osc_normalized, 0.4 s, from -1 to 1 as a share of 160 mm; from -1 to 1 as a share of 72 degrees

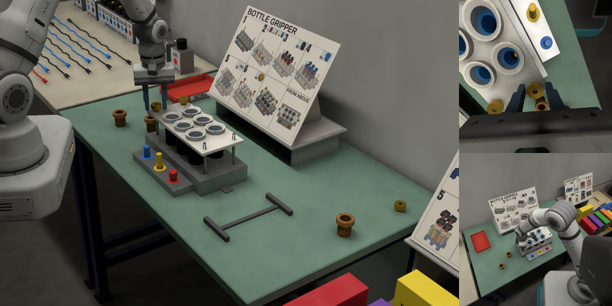R 370 373 965, 0 0 -100, -99 -10 0, 37. Base. Camera 451 -1243 1731, 7 86 -50, 100 -8 1

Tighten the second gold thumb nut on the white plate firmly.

[0.000, -0.001, 0.003, 0.001, -0.001, 0.703, 0.32, 0.000, 0.000, 0.000]
